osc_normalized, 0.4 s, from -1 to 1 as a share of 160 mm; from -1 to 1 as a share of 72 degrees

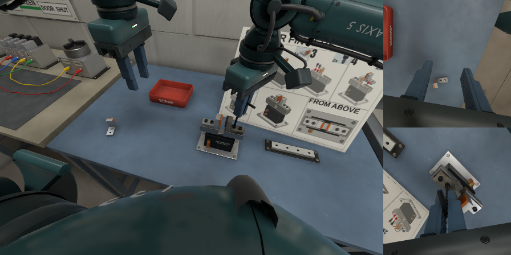R 396 -11 1024, 0 -1 -100, -83 55 -1, 5. L 366 230 1085, 0 0 -100, -100 0 0, 42. Base. Head 17 50. Camera 103 22 1280, 62 19 -76, 29 -96 0

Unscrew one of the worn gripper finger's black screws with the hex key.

[0.002, -0.009, 0.059, 0.000, 0.003, -0.045, 1.00, 0.000, 0.000, 0.000, 0.000, 0.000, 0.000, 0.24, 0.000, 0.000, 0.000, 0.000, 0.000]
